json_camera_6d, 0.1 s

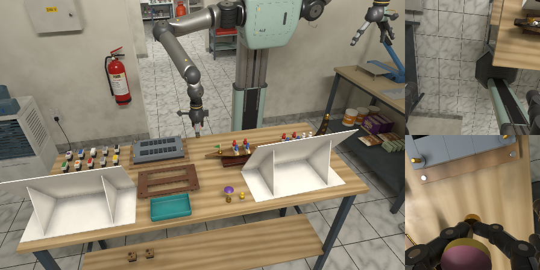R -24 -9 1294, 3 81 58, -1 -58 82, 1, tips 0 -11 143, 23 77 145, 0 7 144, -23 77 145. L 759 -431 1167, 3 81 58, -98 14 -15, 126, tips 0 76 145, 23 -102 129, 0 -74 147, -23 -102 129. Base. Camera 850, -3 -81 -58
{"right": {"position": [-0.024, -0.009, 1.294], "rotation": [-0.999, 0.033, 0.009, -0.011, -0.579, 0.815], "gripper": 0.001, "thumb": [0.000, -0.011, 0.143], "index": [0.023, 0.077, 0.145], "middle": [0.000, 0.007, 0.144], "ring": [-0.023, 0.077, 0.145]}, "left": {"position": [0.759, -0.431, 1.167], "rotation": [0.203, 0.565, -0.800, -0.979, 0.145, -0.146], "gripper": 0.126, "thumb": [0.000, 0.076, 0.145], "index": [0.023, -0.102, 0.129], "middle": [0.000, -0.074, 0.147], "ring": [-0.023, -0.102, 0.129]}, "base": [0.000, 0.000, 0.000]}

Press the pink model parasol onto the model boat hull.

{"right": {"position": [0.000, -0.021, 1.290], "rotation": [-0.999, 0.037, 0.002, -0.020, -0.577, 0.817], "gripper": 0.000, "thumb": [0.000, 0.002, 0.137], "index": [0.023, 0.077, 0.145], "middle": [0.000, -0.015, 0.132], "ring": [-0.023, 0.077, 0.145]}, "left": {"position": [0.759, -0.431, 1.167], "rotation": [0.203, 0.565, -0.800, -0.979, 0.144, -0.146], "gripper": 0.126, "thumb": [0.000, 0.076, 0.145], "index": [0.023, -0.103, 0.129], "middle": [0.000, -0.074, 0.147], "ring": [-0.023, -0.103, 0.129]}, "base": [0.000, 0.000, 0.000]}
